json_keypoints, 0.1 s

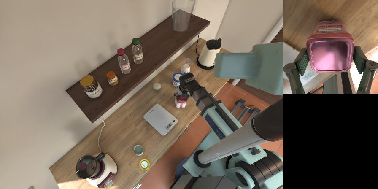R 236 501 109, 0 0 -100, 71 -71 0, 81. Base. Camera -282 266 1060, 30 43 -85, 71 -70 -10
{"arm": {"points": [235.9, 500.7, 229.3, 200.3, 536.5, 109.3, 271.7, 465.3, 109.3]}, "base": [0.0, 0.0, 0.000]}

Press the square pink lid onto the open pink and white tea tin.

{"arm": {"points": [235.9, 500.7, 224.3, 205.5, 531.2, 104.3, 266.4, 470.6, 104.3]}}
